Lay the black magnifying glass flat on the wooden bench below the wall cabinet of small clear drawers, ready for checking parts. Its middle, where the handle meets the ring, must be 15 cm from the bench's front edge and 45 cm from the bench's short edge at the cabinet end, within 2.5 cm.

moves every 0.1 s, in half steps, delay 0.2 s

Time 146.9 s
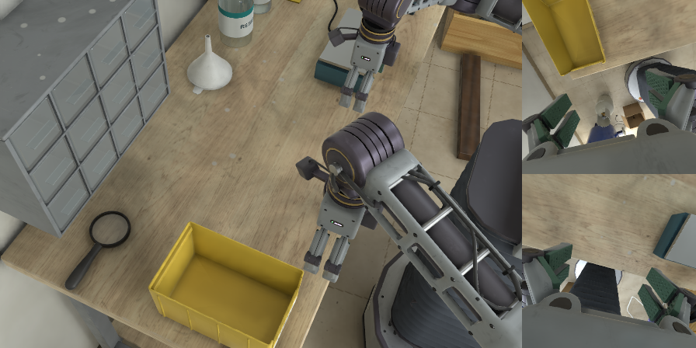C556 R557713444500600500543500590112e621697509 L533692346500600500542500591112e599658273

R503498501 L503496501
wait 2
L504498498
L503496496501498502500
L503496496
L504496494500498500500
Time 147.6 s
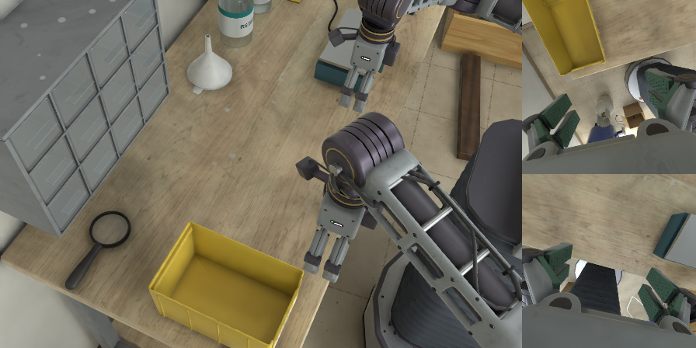C556 R557713444500600500543500590112e621697509 L533692345500600500542500591112e599659273

L504498494500496500500
L501498493503496501500e504498498
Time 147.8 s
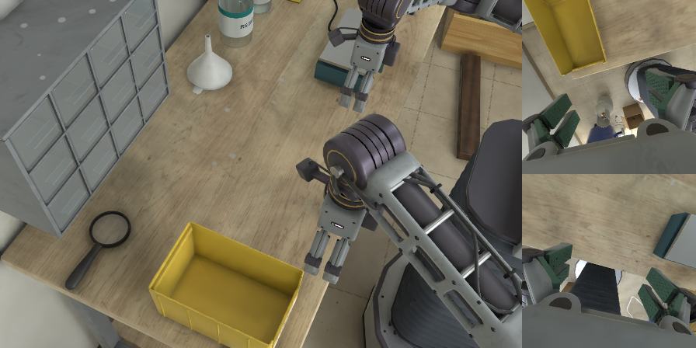C556 R557713444500600500543500590112e621697509 L533692345499600501541500591112e599659272

L500496491503496501500
L502494490501496502500
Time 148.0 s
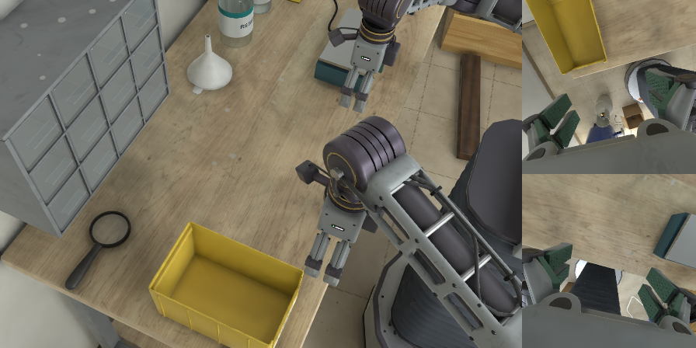C556 R557713444500600500543500590112e621697509 L533692344499600501540499592112e600660272

L501498488501494502500
L501498488504494503500e506504495
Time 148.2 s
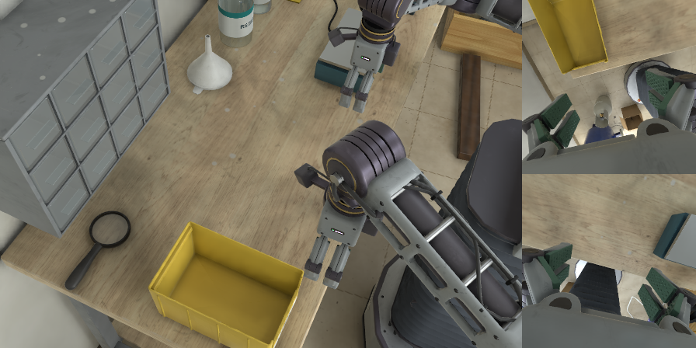C556 R557713444500600500543500590112e621697509 L532692343499600502539498592112e600660271

L500498487504494503500e509504495
L502496486503494501500e506506495
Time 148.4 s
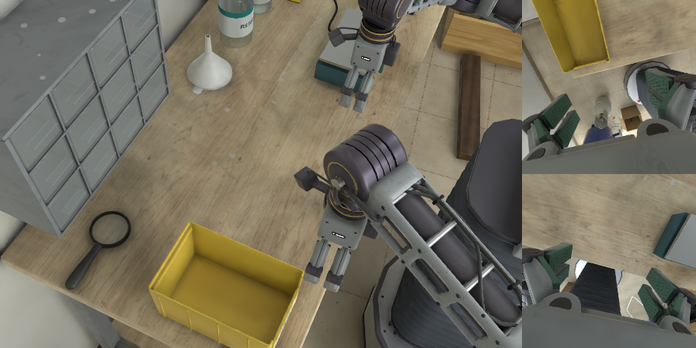C556 R557713444500600500543500590112e621697510 L532692341498600503536498593112e601661270

L502498486503494501500e504508494
L500498487503494501500e505506493
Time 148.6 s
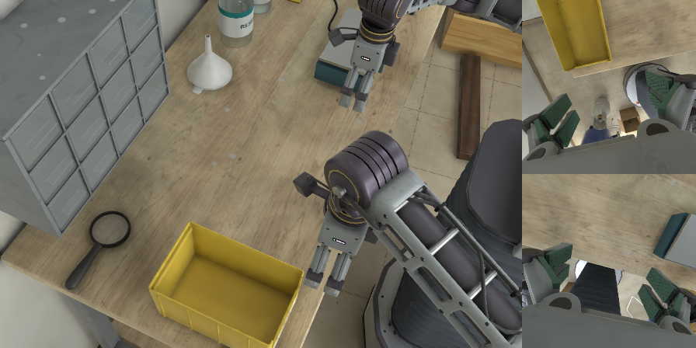C556 R557713444500600500543500590112e621698509 L532693340498600504534497594112e602663269

L500500487504492503500e505508493
L501500484504492503500e505512493
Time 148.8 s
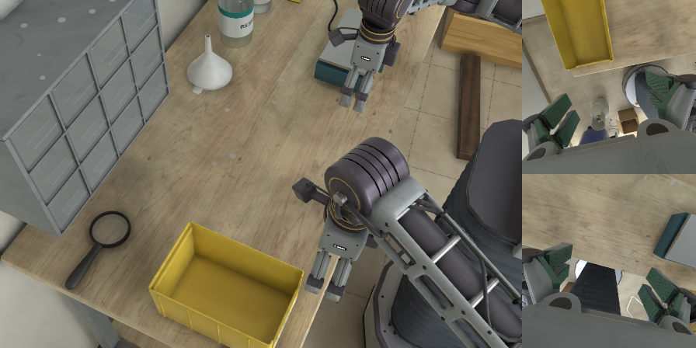C556 R557713444500600500543500590112e621697509 L531693338497600506532496595112e603664268

L501500484503492501500e505512493
L500502487503492501500e504512494
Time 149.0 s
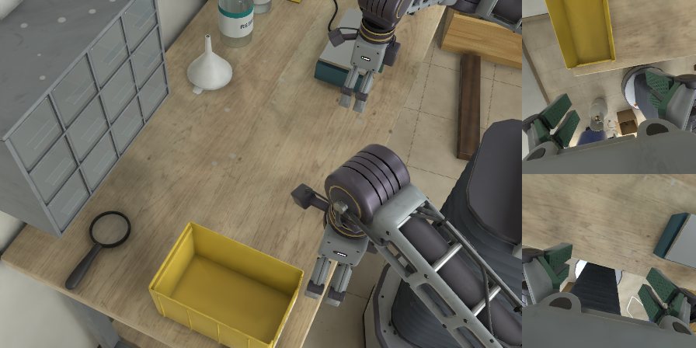C556 R557713444500600500543500590112e621697510 L531693337496600507529494595112e604666266

L500500487505492502500e504512494
L500502487505494502500e504516491
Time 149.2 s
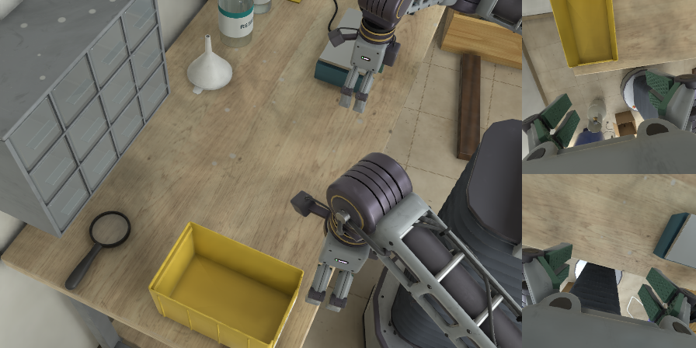C556 R557713444500600500543500590112e621698509 L531693335496600508526493596112e604667265

L500502487505494502500e503516492
L501504488505492502500
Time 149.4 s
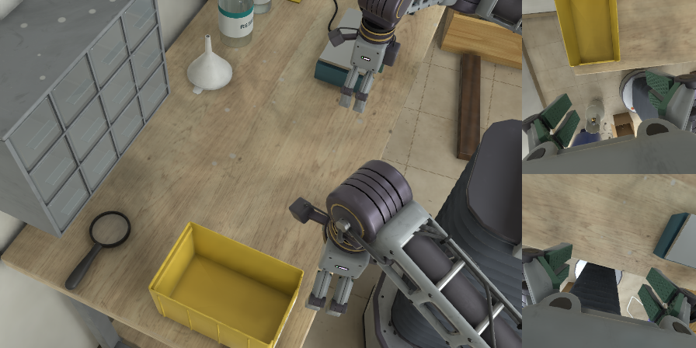C556 R557713444500600500543500590112e621697509 L530694333495599511524491597112e605670264

L499504489505492502500
L499506489504492500500
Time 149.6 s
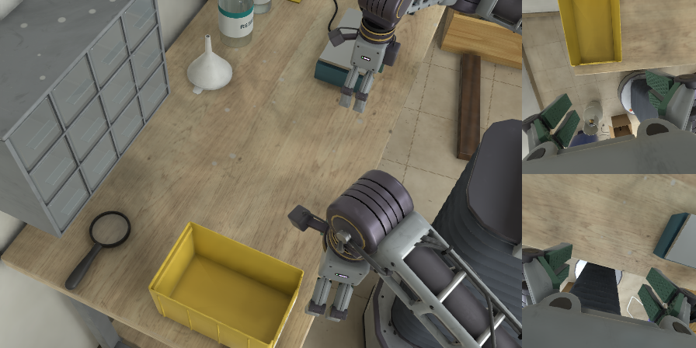C556 R557713444500600500543500590112e621697509 L530694332494599512522490597112e606671264

L500506491504492500500
L499506494505494502500e497522495
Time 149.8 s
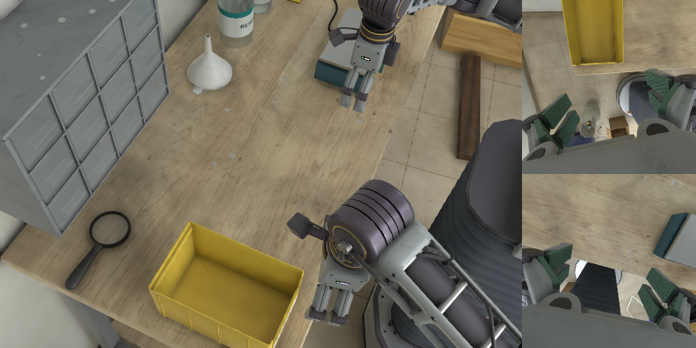C556 R557713444500600500543500590112e621697510 L529695330493599515518487597112e606674262

L500506496505494502500e493526495
L498506496504494500500e492526497
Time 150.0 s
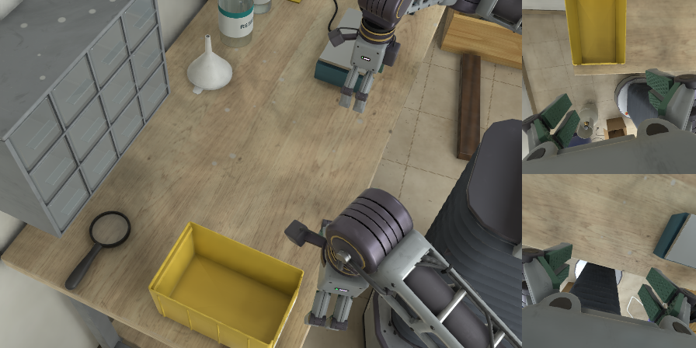C556 R557713444500600500543500590112e621697510 L529696330493598516516485598112e607676261

L497506499504494500500e490526498
L499508503507494501500e489530497
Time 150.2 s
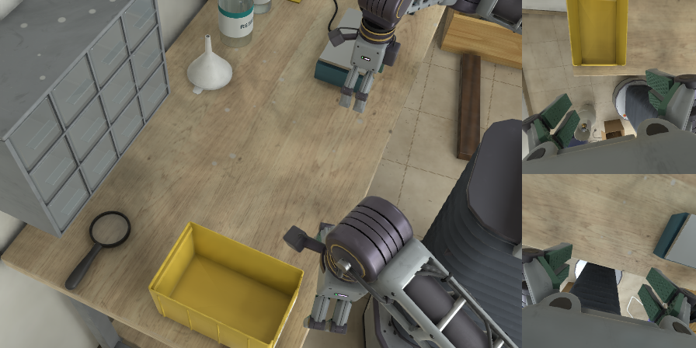C556 R557713444500600500543500590112e621697510 L528697329492598518513483598112e606678261

R503494501 L497504504507496501500e489526497
L498506505505496502500e487526500
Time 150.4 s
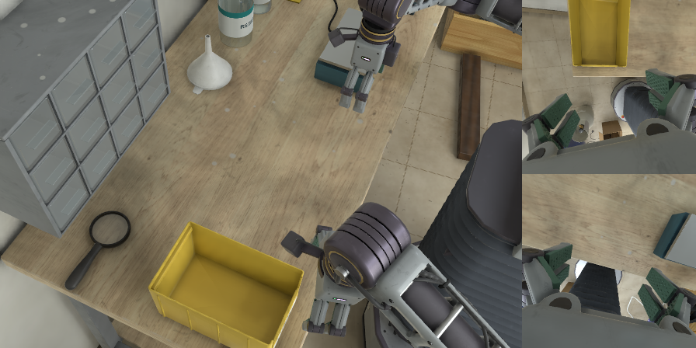C556 R557713444500600500543500590112e621697510 L527699329492598520511481597112e606681260

L497508508504496500500e483530502
L497506511504496500500e479530504
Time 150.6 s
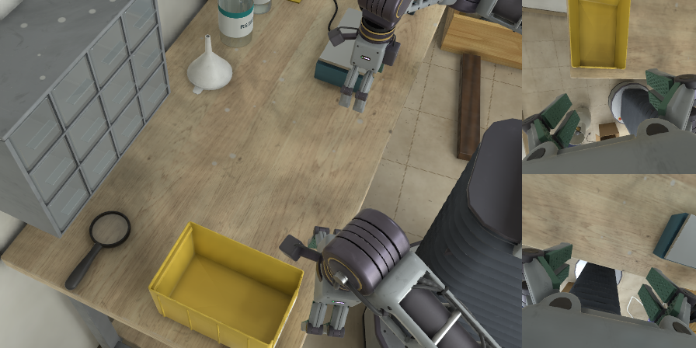C556 R557713444500600500543500590112e621697510 L527699329491597523510478597112e606682260

L496504513505496502500e479530504
L497504515e480528506
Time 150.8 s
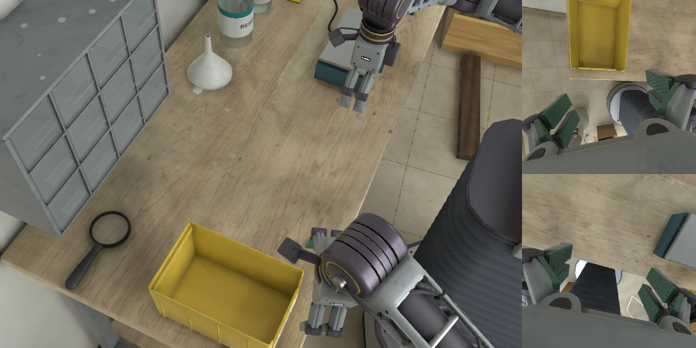C556 R557713444500600500543500590112e621697510 L526701330491596525508476597112e604686260

L498502517504498503500e479524507
L496504518504498500500e477526507
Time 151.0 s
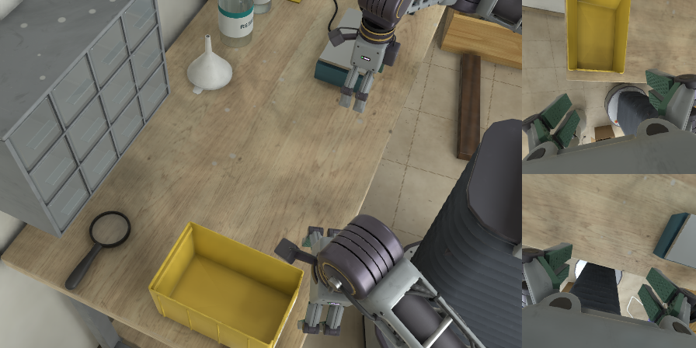C556 R557713444500600500543500590112e621697510 L525701332490596527507474596112e603689260

L495498521505498502500e477520507
L496502522
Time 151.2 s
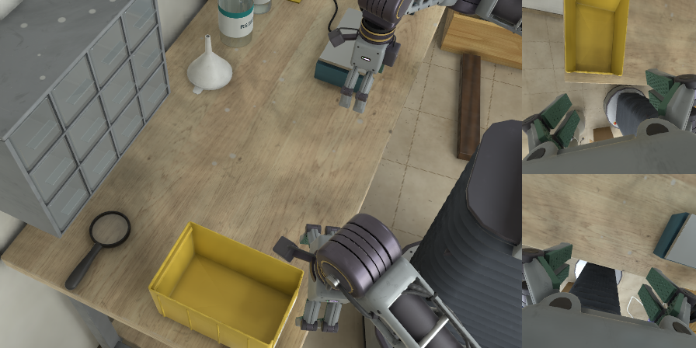C556 R557713444500600500543500590112e621698509 L525702334489595528506473596112e601691261

L497498524504498503500
L496498527
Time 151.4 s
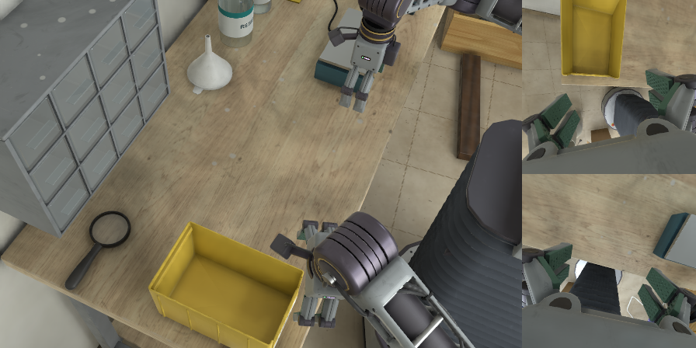C556 R557713444500600500543500590112e621698509 L524703336489595529506471596112e599693262

L496496527
L496494527502500504500
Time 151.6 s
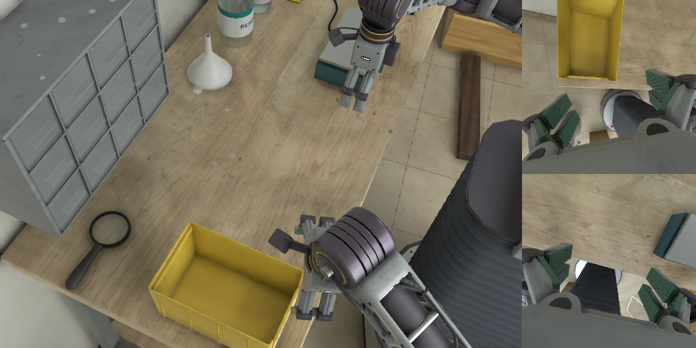C556 R557713444500600500543500590112e621698509 L523703338488595530505470595112e597694263

L497492529e479506511
L499492530502500504500e476506515
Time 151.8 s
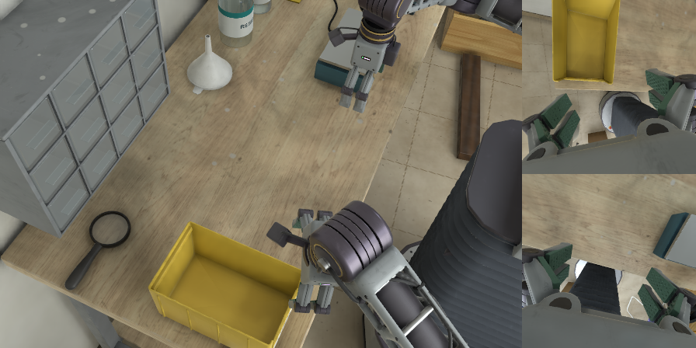C556 R557713444500600500543500590112e621698509 L522703341488594530505470595112e594696264

L499490530500500504500
L498492530
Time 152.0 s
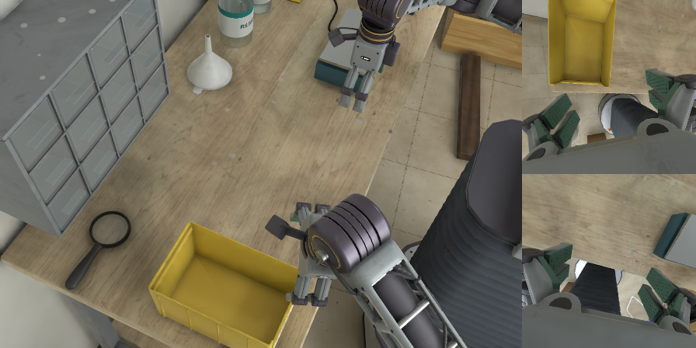C556 R557713444500600500543500590112e621697510 L521702344487594531506469595112e592696265

L497488529500500504500
L499488530500500504500
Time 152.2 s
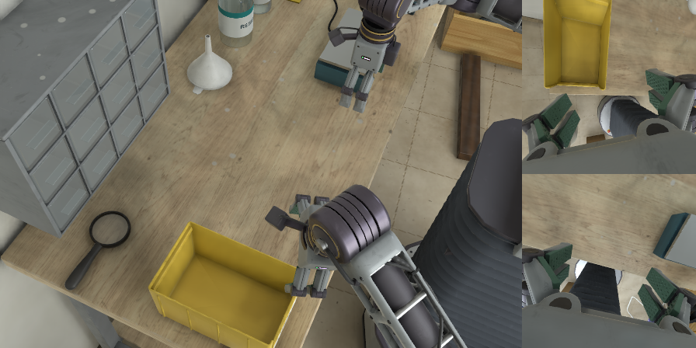C556 R557713444500600500543500590112e622697510 L521701347485594531506470595112e589698267

L501486529498500505500
L501486529498500505500
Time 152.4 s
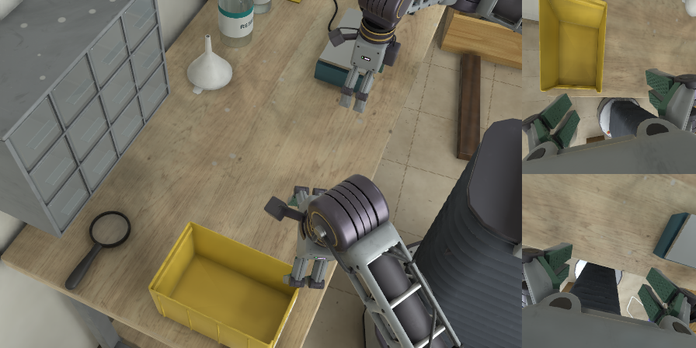C556 R557713444500600500543500590112e621697510 L520701351484594531506470595112e586699269

L500486527498500505500
L500486527497500504500
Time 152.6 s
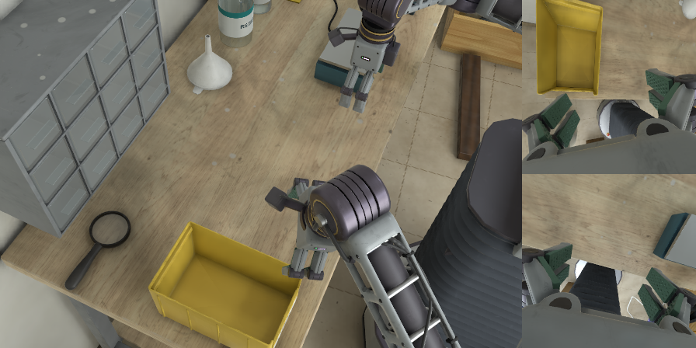C556 R557713444500600500543500590112e621697510 L520699354482594530507470595112e583701272

L500484527496500505500
L500484527496500506500
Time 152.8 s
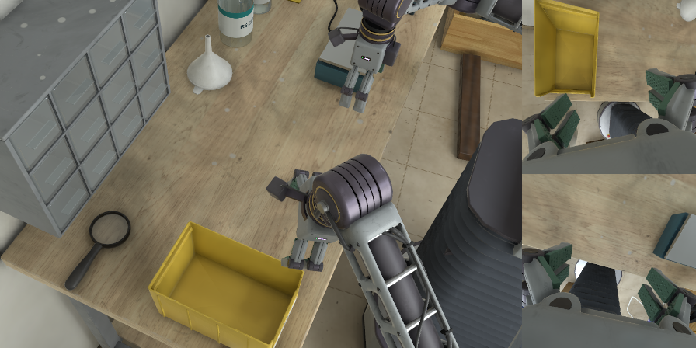C556 R557713444500600500543500590112e621697510 L520698356481593530507471595112e580702274

L502484526496500506500
L503482523496500506500
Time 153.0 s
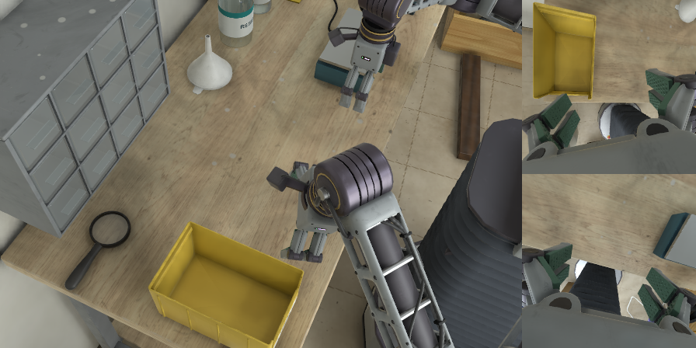C556 R557713444500600500543500590112e621697510 L519697359479594528508473596112e576703277

L504482521496500506500
L504482521496500506500
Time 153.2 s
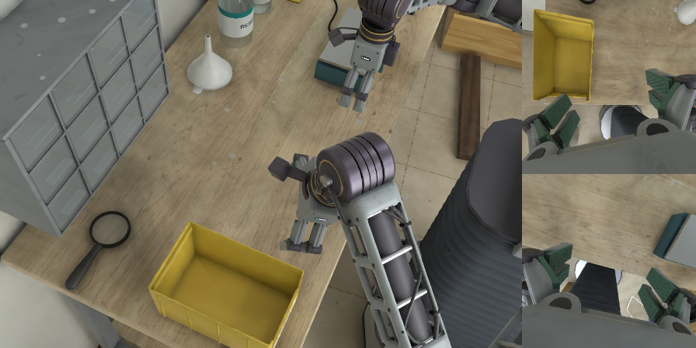C556 R557713444500600500543500590112e621697510 L519695362477594527508474596112e574703280

L503484519496498506500
L503484519496498506500
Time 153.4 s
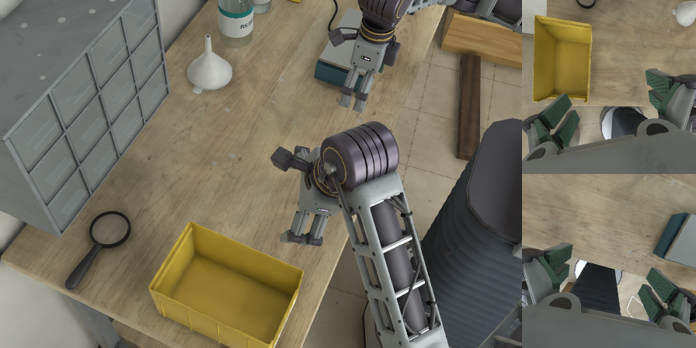C556 R557713444500600500543500590112e621697510 L519694364475593526509476597112e572703282

L502482517496498506500
L504482516496498506500
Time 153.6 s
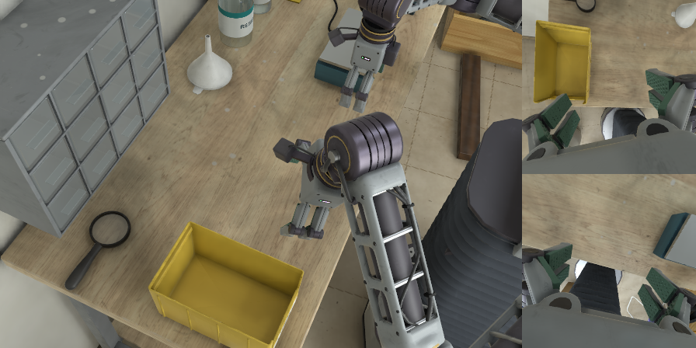C556 R557713444500600500543500590112e621697510 L519692366473593524508477597112e570703284

L503484514496498506500
L502484512496498506500
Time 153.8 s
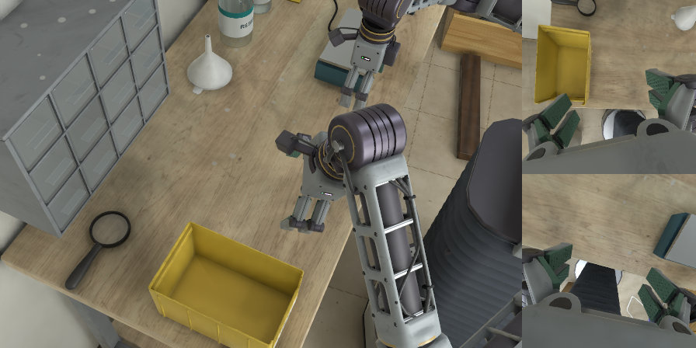C556 R557713444500600500543500590112e621697510 L519691368470593523508479597112e568703287

L503484510496498506500
Re497500499 L504484512496498506500e547390451
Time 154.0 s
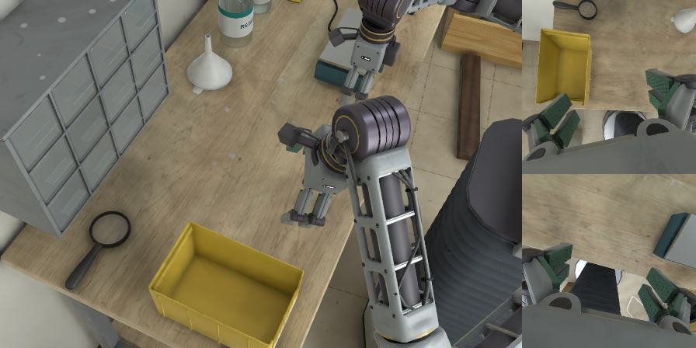C556 R557713444500600500543500590112e621697510 L519689369468592521508480598112e567702288

L503484510496498506500e585324425
L502482504496496506500e582338433
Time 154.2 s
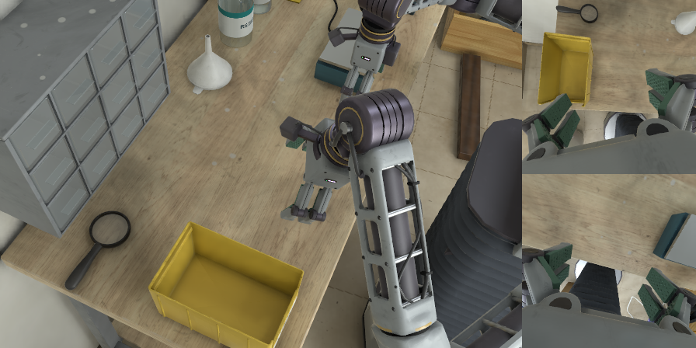C556 R557713444500600500543500590112e621697510 L519688370466592520508482598112e567699288

L501484497498494505500e576360443
L497484490501492506500e569378451
